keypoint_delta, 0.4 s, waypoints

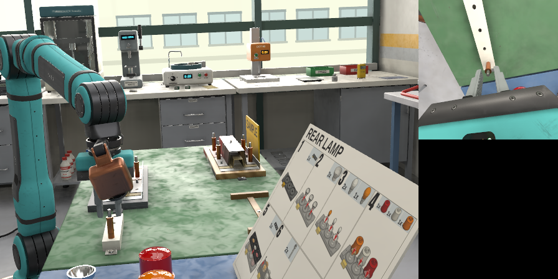R -220 360 1009, -1 100 1, 99 1 12, 26. Camera 442, -1 21 98, 100 4 0

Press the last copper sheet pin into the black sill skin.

R500501499498501500498501500
